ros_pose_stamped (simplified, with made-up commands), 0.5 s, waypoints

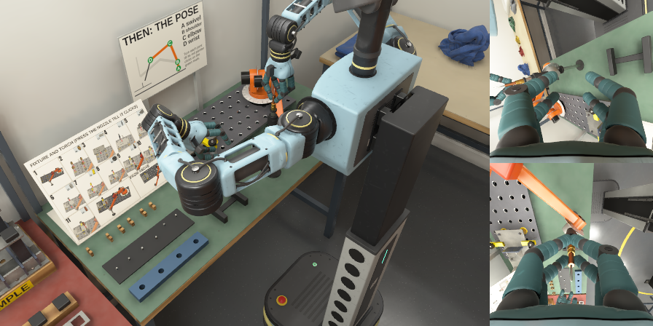R 310 10 1195, 0 0 -100, -100 4 0, 0, tips 19 -7 130, 19 5 130, -19 10 131, -19 -11 131. L 334 250 1130, -31 -67 -67, 23 63 -74, 38, tips 18 27 131, 19 -27 131, -19 -27 131, -19 27 131. Base. Camera -360 886 1987, 48 -52 -70, -74 -68 -1
right_pose: {position: {x: 0.3098, y: 0.0098, z: 1.1950}, orientation: {x: -0.694, y: 0.720, z: 0.001, w: 0.001}}
right_gripper: {position: 0.0000}
right_thumb: {thumb_x: 0.0187, thumb_y: -0.0066, thumb_z: 0.1303}
right_index: {index_x: 0.0186, index_y: 0.0048, index_z: 0.1301}
right_middle: {middle_x: -0.0186, middle_y: 0.0102, middle_z: 0.1310}
right_ring: {ring_x: -0.0186, ring_y: -0.0111, ring_z: 0.1307}
left_pose: {position: {x: 0.3338, y: 0.2503, z: 1.1298}, orientation: {x: -0.173, y: -0.897, z: 0.394, w: 0.098}}
left_gripper: {position: 0.0384}
left_thumb: {thumb_x: 0.0184, thumb_y: 0.0274, thumb_z: 0.1306}
left_index: {index_x: 0.0186, index_y: -0.0272, index_z: 0.1307}
left_middle: {middle_x: -0.0186, middle_y: -0.0271, middle_z: 0.1311}
left_ring: {ring_x: -0.0186, ring_y: 0.0267, ring_z: 0.1312}
base: {forward: 0.0000, left: 0.0000, turn_left: 0.000}

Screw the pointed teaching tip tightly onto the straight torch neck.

right_pose: {position: {x: 0.3020, y: 0.0112, z: 1.1951}, orientation: {x: -0.510, y: 0.860, z: 0.001, w: 0.000}}
right_gripper: {position: 0.0003}
right_thumb: {thumb_x: 0.0187, thumb_y: 0.0074, thumb_z: 0.1223}
right_index: {index_x: 0.0186, index_y: -0.0172, index_z: 0.1171}
right_middle: {middle_x: -0.0186, middle_y: -0.0148, middle_z: 0.1170}
right_ring: {ring_x: -0.0186, ring_y: 0.0135, ring_z: 0.1177}
left_pose: {position: {x: 0.3340, y: 0.2498, z: 1.1298}, orientation: {x: -0.173, y: -0.897, z: 0.394, w: 0.099}}
left_gripper: {position: 0.0385}
left_thumb: {thumb_x: 0.0184, thumb_y: 0.0273, thumb_z: 0.1306}
left_index: {index_x: 0.0186, index_y: -0.0275, index_z: 0.1307}
left_middle: {middle_x: -0.0186, middle_y: -0.0270, middle_z: 0.1311}
left_ring: {ring_x: -0.0186, ring_y: 0.0262, ring_z: 0.1312}
